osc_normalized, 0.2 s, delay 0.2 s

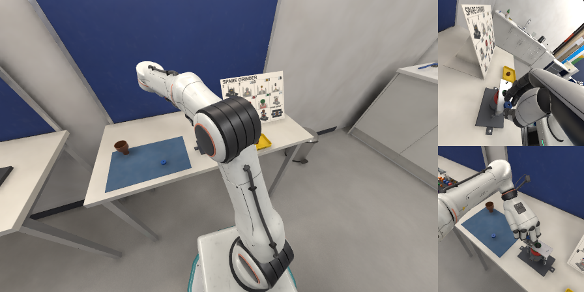R 593 80 148, 1 -9 -100, -22 -97 8, 14, tips 21 49 176, 34 85 178, 9 83 177, -14 61 80, -31 59 72. Camera 20 137 592, 68 -17 -72, -25 -97 0

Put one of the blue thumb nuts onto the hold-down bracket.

[0.000, 0.001, 0.003, 0.000, 0.000, 0.000, 0.91, -0.025, -0.126, 0.042, 0.023, 0.088, 0.033, 0.003, 0.051, 0.020, 0.000, 0.000, 0.000, 0.000, 0.000, 0.000]
